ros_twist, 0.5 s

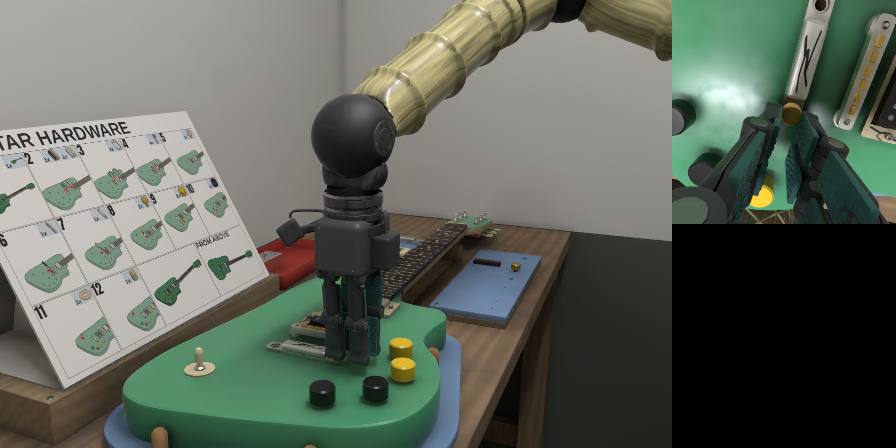R 675 -79 74, 0 0 -100, -15 -99 0, 16. Base. Camera 469 568 379, 32 -92 -24, -94 -33 0

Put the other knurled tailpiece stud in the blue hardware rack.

twist: {linear: {x: -0.001, y: -0.012, z: 0.006}, angular: {x: 0.00, y: 0.00, z: 0.43}}
gripper: {position: 0.011}
cmd_vel: {linear: {x: 0.000, y: 0.000}, angular: {z: 0.000}}
